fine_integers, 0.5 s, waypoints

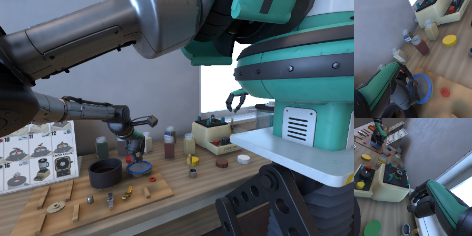R 539 -271 150, 12 24 -96, 42 87 26, 10, tips 15 35 124, 21 59 125, 4 60 125, -12 60 122, -27 62 109. L 372 289 50, 0 0 -100, -87 50 0, 8, tips 18 -30 107, 18 -62 108, 7 -45 64, -10 -42 58, -22 -41 52. Base. Camera -214 372 343, 90 -36 -24, -38 -92 -3
53939,-27061,15010,6877,29758,3993,959,1525,3468,12445,2083,5900,12528,375,5956,12530,-1234,5984,12204,-2721,6155,10922,37234,28854,5008,15724,-27192,13,826,1778,-3004,10681,1794,-6196,10814,655,-4464,6438,-1028,-4167,5766,-2157,-4110,5246,0,0,0

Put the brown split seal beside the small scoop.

53939,-27059,15011,6879,29761,3991,977,1512,3473,12446,2080,5914,12505,376,5944,12499,-1235,5979,12206,-2728,6149,10923,34372,20389,4405,15719,-27182,3,0,1729,-3173,10470,1876,-5777,10572,657,-4473,6440,-1047,-4186,5748,-2117,-4110,5234,-2,-1,-3
